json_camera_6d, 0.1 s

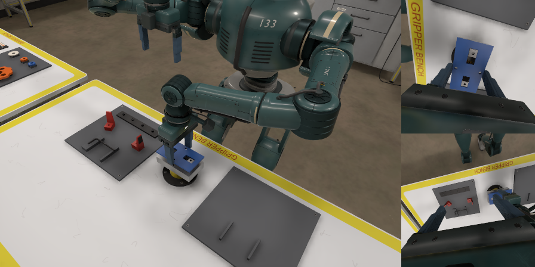R -113 -233 758, -3 73 68, 80 42 -42, 110. L -61 53 770, -3 74 68, -59 53 -60, 69. Base. Camera 1459, 3 -73 -68
{"right": {"position": [-0.113, -0.233, 0.758], "rotation": [0.594, -0.539, 0.597, 0.804, 0.421, -0.420], "gripper": 0.110}, "left": {"position": [-0.061, 0.053, 0.770], "rotation": [0.805, 0.419, -0.420, -0.592, 0.533, -0.604], "gripper": 0.069}, "base": [0.000, 0.000, 0.000]}

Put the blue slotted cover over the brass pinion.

{"right": {"position": [-0.113, -0.233, 0.758], "rotation": [0.594, -0.538, 0.598, 0.804, 0.421, -0.420], "gripper": 0.110}, "left": {"position": [-0.060, 0.053, 0.771], "rotation": [0.806, 0.418, -0.419, -0.591, 0.535, -0.603], "gripper": 0.059}, "base": [0.000, 0.000, 0.000]}
